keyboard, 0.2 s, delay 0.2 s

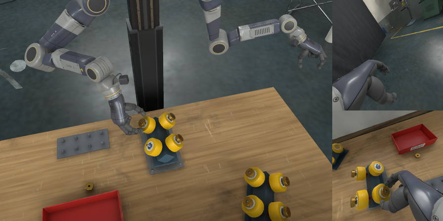R -94 747 584, 68 71 18, -25 45 -86, 44, tips 15 17 125, 23 76 126, 6 76 125, -10 40 66, -21 39 60. L 665 789 946, 20 97 -14, -94 23 26, 62, tips 15 -8 124, 24 -85 125, 6 -85 125, -10 -40 67, -21 -39 59. Base. Camera 870, 0 76 65, 100 0 0

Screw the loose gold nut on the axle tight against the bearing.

R> d1 f1 k1
